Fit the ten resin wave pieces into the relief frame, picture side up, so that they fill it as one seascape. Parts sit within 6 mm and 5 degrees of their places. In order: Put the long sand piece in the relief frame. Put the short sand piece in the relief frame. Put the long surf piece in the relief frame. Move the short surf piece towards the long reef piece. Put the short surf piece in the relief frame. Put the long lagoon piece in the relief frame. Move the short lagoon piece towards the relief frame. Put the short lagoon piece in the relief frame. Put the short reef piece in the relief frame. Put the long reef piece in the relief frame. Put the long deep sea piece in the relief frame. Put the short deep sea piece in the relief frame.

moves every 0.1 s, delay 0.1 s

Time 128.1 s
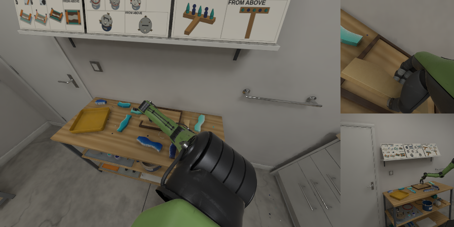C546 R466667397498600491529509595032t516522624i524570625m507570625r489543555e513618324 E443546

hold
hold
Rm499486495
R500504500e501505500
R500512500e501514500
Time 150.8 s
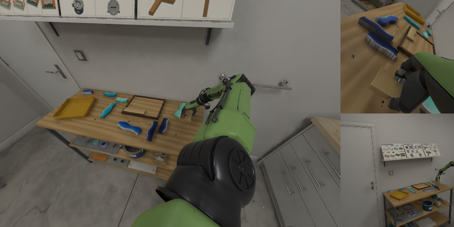C546 R535657396500600500403500523033t515523624i523571625m506571625r490542556e560562341 E443546

Rt502530490r500501499
hold
hold
hold
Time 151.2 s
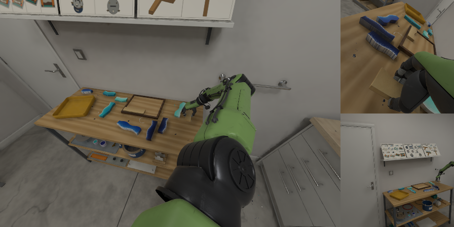C546 R536657395500600500403500523033t514523624i523571625m506572625r490543555e564562339 E443546

R497498503502502502500
R490497509504504504500
R483496515506507506500
R481494518508509507500
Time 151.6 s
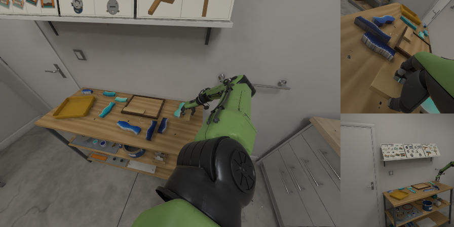C546 R533656398497600503404496526033t514523624i523571625m506572625r490543555e563563339 E443546

R482494518508510507500
R489496512505507505500
hold
R499500501501500501500
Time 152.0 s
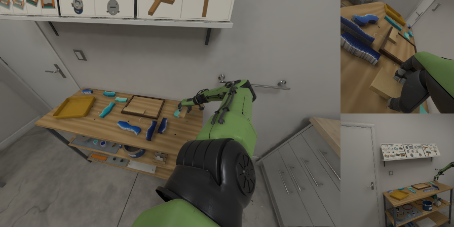C546 R527655404490599513408486536033t514523624i523571625m506572625r490543555e565566338 E443546

hold
hold
R500500500
R500504500e499505501
R500512500e499513501
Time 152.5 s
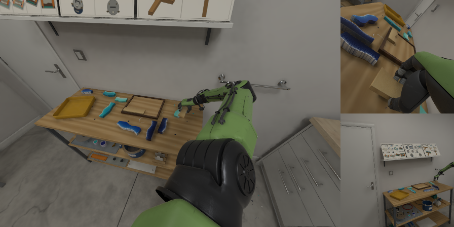C546 R527655404489599513408485536033t514523624i523571625m506572625r490543555e566566337 E443546

R500521500e500520500
R500526501e501524499
R500529501e501526499
R499527501e501525499
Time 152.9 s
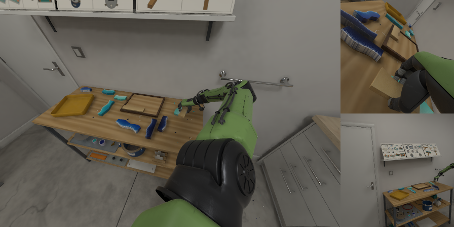C546 R527655404489599513408485536033t514523624i523571625m506572625r490543555e566567337 E443546

R499525501e500524500
R499524501e500523500
R500521501e499522501
R500515501e498517502
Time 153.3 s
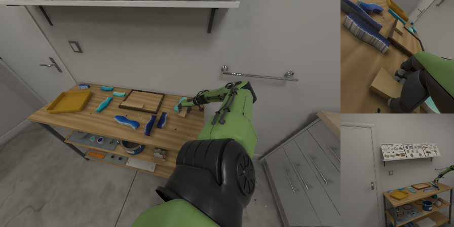C546 R527656404490598514408485536033t514523624i523571625m506572625r490543555e566567337 E443546

hold
hold
hold
R501513499
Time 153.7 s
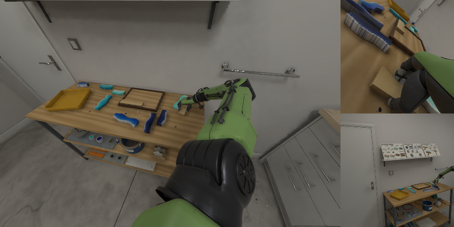C546 R526652407490599513408485535033t515523624i523571625m506572625r490543555e565565341 E443546

hold
R501512499
R501507499e503500497
R501499499e503491497
R501488499e503483498
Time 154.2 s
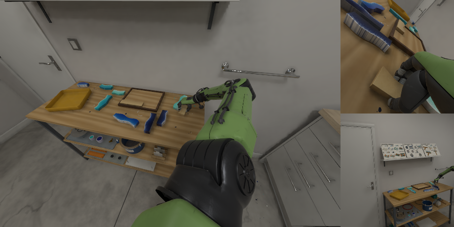C546 R526653406490599513408486535033t514523624i523571625m506572625r490543555e565566339 E443546

R501476499e500476500
R500467497e498473502
R500469497e499474501
R500473498t504530490e499475501
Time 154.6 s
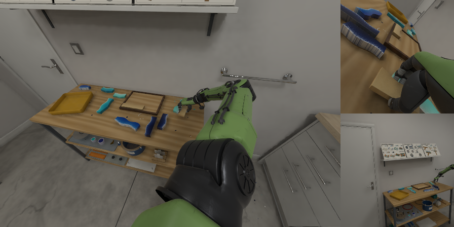C546 R527653405489599512407485535033t514523624i523571625m506572625r490543555e565567338 E443546

R500476499e500476500
R500480499e501478499
R500487498
hold
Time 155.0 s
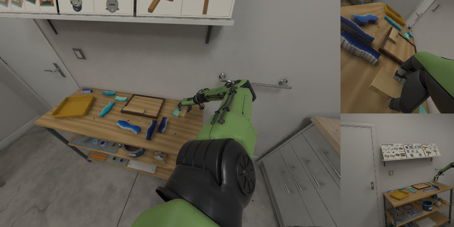C546 R527655405489599513408485536033t514523624i523571625m506572625r490543555e565567337 E443546

hold
R500500501
hold
hold
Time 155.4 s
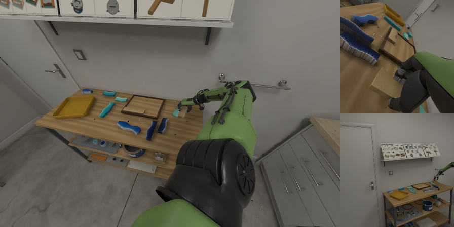C546 R527655404489599513408485536033t514523624i523571625m506572625r490543555e566566337 E443546

R497498503502502501500
R493497507503505503500
R488496513505508506500
R485496516506510508500
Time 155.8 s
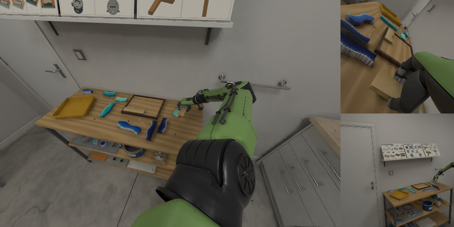C546 R525654407487598516410482539033t514523624i523571625m506572625r490543555e566567337 E443546

R484496517507512508500
R484497516507512507500
R484497515506512507500
R484498514505512507500
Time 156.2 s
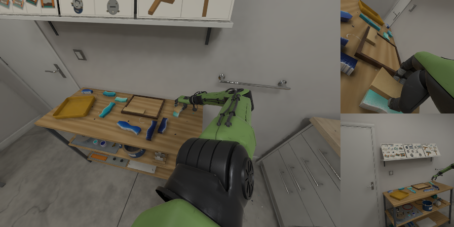C546 R518653414481594527420469551033t514523624i523571625m506572625r490543555e567573335 E443546

R485499513505512507500
R486500512504511506500
R486500511503511506500
R486500511503511506500
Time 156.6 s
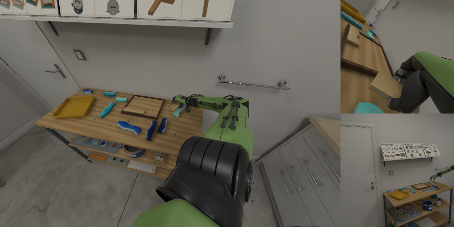C546 R512652420477591536432459561033t515523624i523571625m506571625r490543555e566581333 E443546

R486500511503512505500
R486501510502512505500
R486500509501511505500
R485500509501512505500
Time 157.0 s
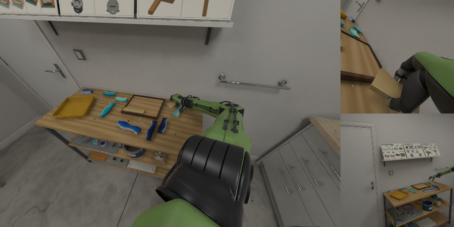C546 R506652424477588542446453570033t515523624i523571625m506571625r490543555e563589331 E443546

R483500511500514505500
R480501512500516505500
R477501512498517505500
R475501510497517504500
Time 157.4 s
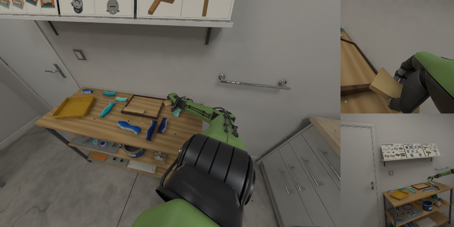C546 R499653429480586546465450579033t515523624i523571625m506571625r490543555e557597330 E443546

R475499509495517503500
R475498507494516503500
R475496505493515503500
R475495503491514502500
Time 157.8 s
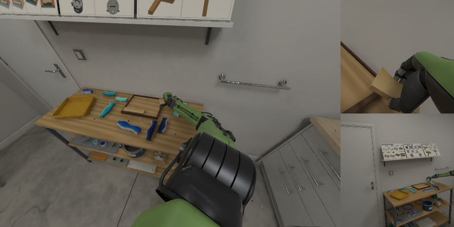C546 R489653432486589543487455588033t515523624i523571625m506571625r490543555e543606330 E443546

R474493501490514501500
R473493498488513500500
R473491496487511500500
R474490493486510499500
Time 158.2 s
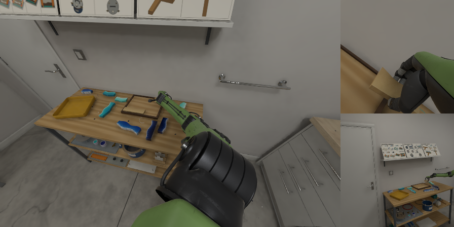C546 R479651432492595531505469595033t515523624i523571625m506571625r490543555e527608333 E443546

R475487489485509499500
R474484485485508499500
R473482483484507499500
R473481481483505499500
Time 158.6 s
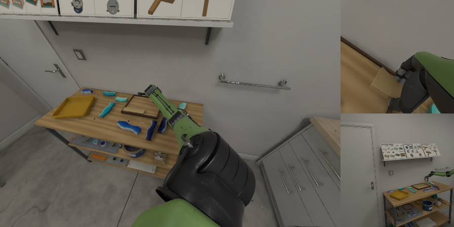C546 R468646427496599512517489598033t515523624i523570625m506571625r490543555e512605336 E443546

R476481481484504498500
R480483482486502498500
R486487485489501499500
R491490489492501499500
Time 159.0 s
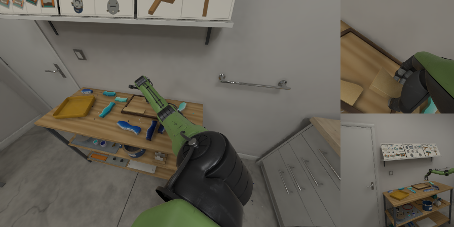C546 R459639419498600491522510597033t515523624i523570625m506571625r490543555e499598338 E443546

R496495494
R498497498498500500500
hold
R500499500
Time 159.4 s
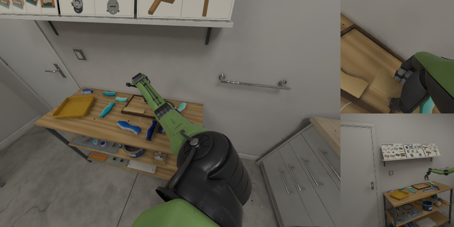C546 R457637417498599485523515596033t515523624i523570625m506571625r490543555e495595339 E443546

hold
R501504500e501504500
R500511500e501511500
R500519499e501519500
R500525500e500523499
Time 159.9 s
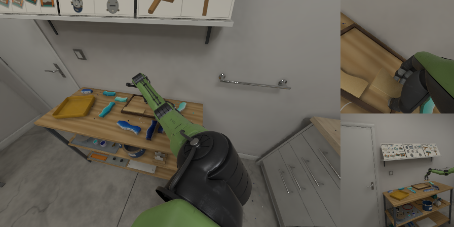C546 R457637417498599485523515596033t515523624i523570625m506571625r490543555e495595339 E443546

R500528500e500524499
R500525500e500524500
R500523499e501524500
R500522499e501523500
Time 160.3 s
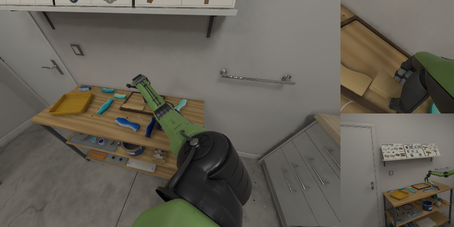C546 R457639417498599485523515596033t515523624i523570625m506571625r490543555e495595339 E443546

R501521499e501522500
R500520500e500521500
R500518500e500521501
R500513500e500519501
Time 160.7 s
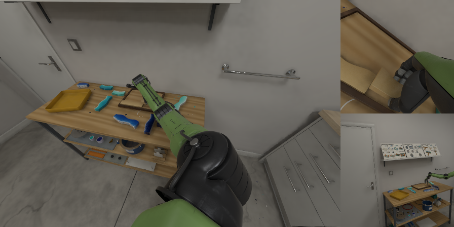C546 R457639416498599485523515596033t515523624i523570625m506571625r490543555e495595339 E443546

hold
hold
hold
hold
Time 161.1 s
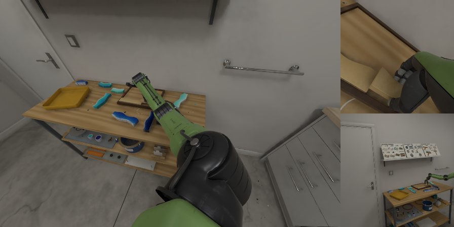C546 R457637417498599485523515596033t515523624i523570625m506571625r490543555e495595339 E443546

hold
R500501499500500500500
R501501499
R502501498501500499500
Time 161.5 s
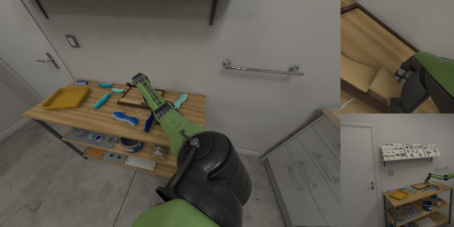C546 R457637416498599485523515596033t515523624i523570625m506571625r490543555e495595339 E443546

R503502498
R503503498
R501504499
R500504499
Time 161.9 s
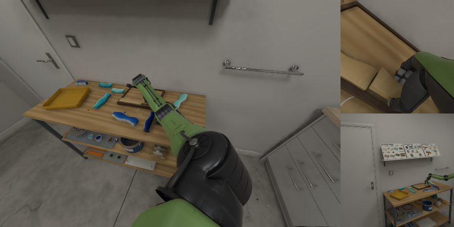C546 R458638416499599486523514596033t515523624i523570625m506571625r490543555e496596338 E443546

R500505499
R500505500
R500505499
R500504499
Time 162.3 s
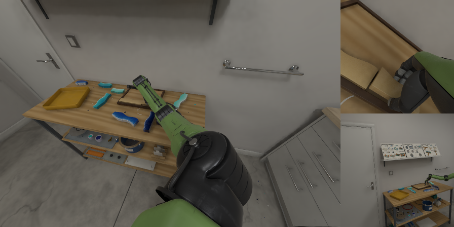C546 R458640416499599486523514596033t515523624i523570625m506571625r490543555e496597338 E443546

R499502499
R499500500499500500500
R498499500
R498499501
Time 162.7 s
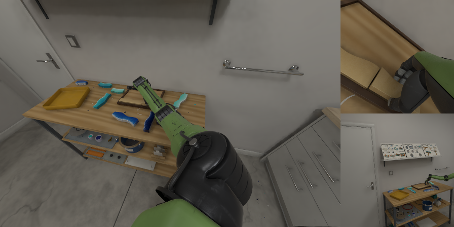C546 R458641416499599485523514596033t515523624i523570625m506571625r490543555e496597338 E443546

hold
R499500501500500500500
hold
R499499501499500500500
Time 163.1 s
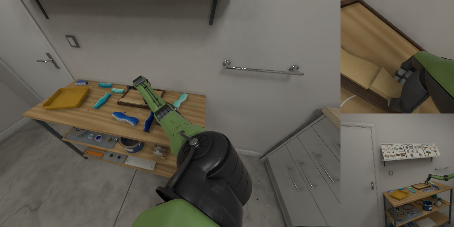C546 R457641416499599485523515596033t515523624i523570625m506571625r490543555e495596338 E443546

hold
R498499501
R499500500
hold
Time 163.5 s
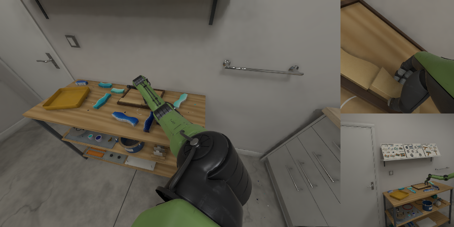C546 R457641416499599484523516596033t514523624i523570625m506571625r490543555e495595339 E443546

hold
hold
R500500500
hold
R500501500
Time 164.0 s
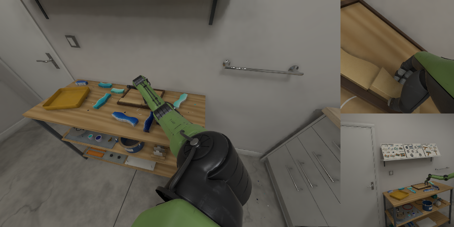C546 R457641416499599484523516596033t514523624i523570625m506571625r490543555e494595339 E443546

R501502501
hold
R500501500
hold
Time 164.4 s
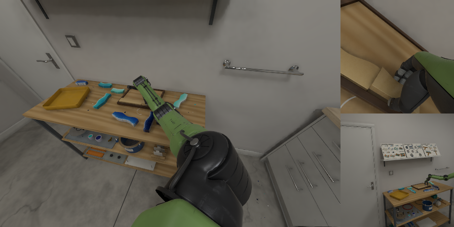C546 R457642417499599484523516596033t514523624i523570625m506571625r490543555e495595339 E443546

R500501499
R500501500
R500501500
R500501500
hold
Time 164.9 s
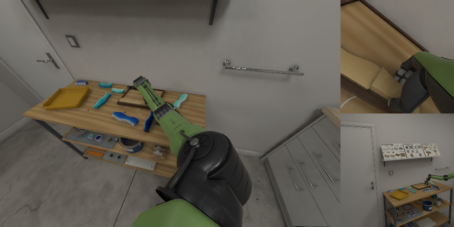C546 R457643417499599484523516596033t514523624i523570625m506571625r490543555e495595338 E443546

R500501500
R500501500
hold
hold
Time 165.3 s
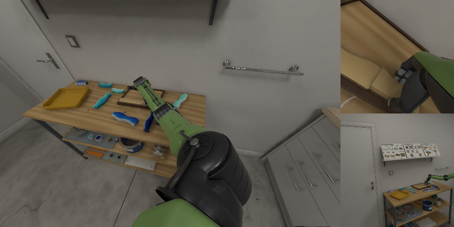C546 R457643417499599484523516596033t515523624i523570625m506571625r490543555e494595339 E443546

R500502500t501522494i499489497m500490497
Rt500507499i500497499m500497499
R500501499t500499500i500501500m500501500
Rt500498500i500502500m500502500
Rt500498499i500504500m500503500
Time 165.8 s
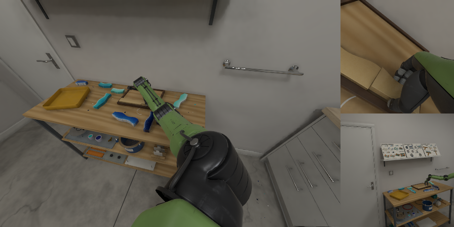C546 R458643417499599484523516596035t514521624i524571625m506572625r490543555e495596338 E443546

Rt500496500i500505500m500504500r500500501
Ri500503500m500504500r500498505
Rt501498500m500501500r500497506
Rt501500500r500498507
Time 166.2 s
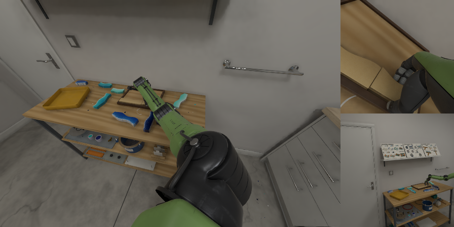C546 R458643416499599484523516596044t514517624i523576625m506577625r490542557e495596338 E443546

Rr500499505
Rr500500504
hold
hold
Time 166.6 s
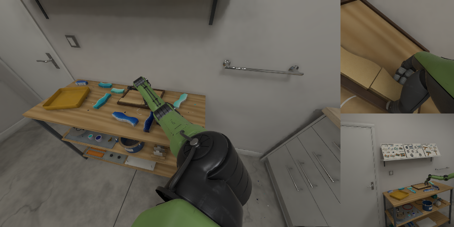C546 R458643416499599484523516596044t515517624i524576625m506576625r490540565e495596338 E443546

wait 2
R499500499
R499500498
R499499497
R499499497
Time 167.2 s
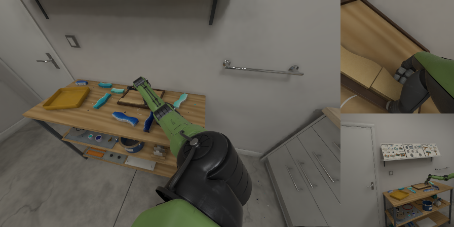C546 R457643416499599484523516596044t515517624i524576625m506576625r490540566e495596338 E443546

R499499497
R499500497501500500500
R499501497
R499501497
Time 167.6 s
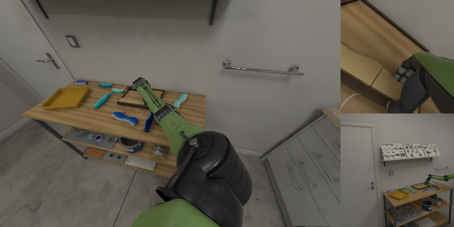C546 R457643415499599485523515596044t515517624i524576625m506576625r490540566e495597338 E443546

hold
R499499498
hold
R499500498
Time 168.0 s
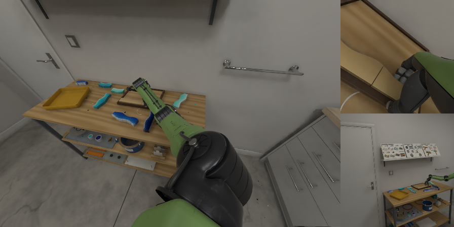C546 R457643414499599485523515596045t515517624i524577625m506577625r490540566e496598337 E443546

R499500498
hold
R500500500
R500499502i500498500m500498500
R500497503
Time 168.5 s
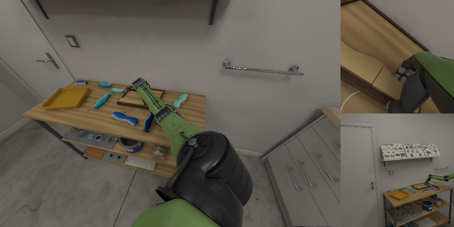C546 R457643414499599485523515596045t515517624i524578625m506578625r490540566e496599337 E443546

R500494502i500498500m500498500
R500493501i500499500m500499500
Ri500501500
Ri500501500m500501500
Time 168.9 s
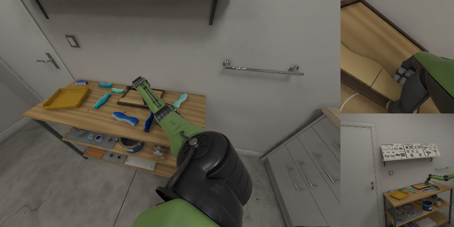C546 R457642415499599485523515596043t515517624i524575625m506576625r490540566e495597338 E443546

hold
hold
R500498500
R500492500e500492500
R500483500e500483500
